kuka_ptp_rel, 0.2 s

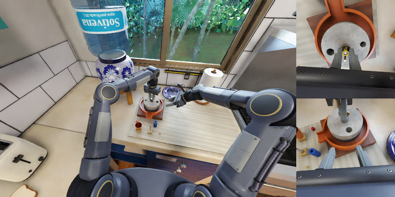R joints 1 35 3 90 30 43 -92, 566 -79 159, 24 66 -71, 94 -34 0, 50. L joints -6 62 34 51 -47 85 -168, 613 46 138, 0 0 -100, 40 91 0, 15. Torso joints 577. Base. Camera 55 9 694, 70 8 -71, 12 -99 0

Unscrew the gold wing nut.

L: PTP_REL {A1 -0.45, A2 -0.28, A3 -1.15, A4 -0.10, A5 1.14, A6 -0.23, A7 7.56}
L: GRIP(0.4)
